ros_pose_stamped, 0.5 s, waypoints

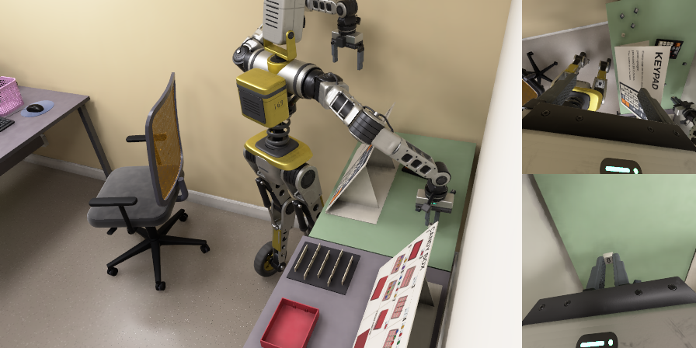R 66 -653 51, 0 0 -100, -44 90 0, 15. L 260 -131 422, 0 0 -100, 0 -100 0, 110. Base. Camera -1010 -1199 1197, 47 64 -61, 74 -66 -12
right_pose: {position: {x: 0.0664, y: -0.6528, z: 0.0506}, orientation: {x: 0.226, y: -0.974, z: -0.001, w: 0.002}}
right_gripper: {position: 0.0150}
left_pose: {position: {x: 0.2599, y: -0.1307, z: 0.4220}, orientation: {x: 1.000, y: 0.001, z: 0.000, w: 0.000}}
left_gripper: {position: 0.1100}
base: {forward: 0.0000, left: 0.0000, turn_left: 0.000}

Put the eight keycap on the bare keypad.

right_pose: {position: {x: 0.2028, y: -0.5560, z: 0.0642}, orientation: {x: 0.501, y: -0.865, z: -0.001, w: 0.001}}
right_gripper: {position: 0.0120}
left_pose: {position: {x: 0.2596, y: -0.1307, z: 0.4219}, orientation: {x: 1.000, y: 0.001, z: 0.000, w: 0.000}}
base: {forward: 0.0001, left: 0.0000, turn_left: 0.000}
